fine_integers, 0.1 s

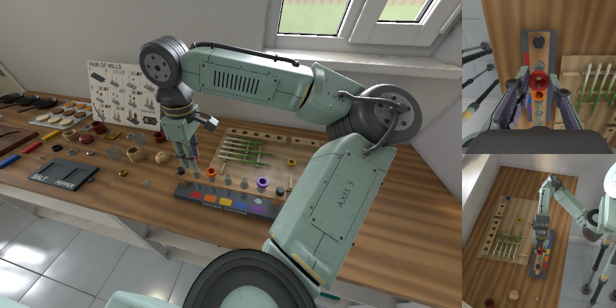R 509 207 172, 0 0 -100, 100 0 0, 30. Base. Camera 235 20 499, 68 18 -71, 25 -97 0
50887,20669,17151,22169,22239,12,3001,0,0,0

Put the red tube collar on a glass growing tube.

50955,20663,16552,22170,22257,21,2561,-11,0,1
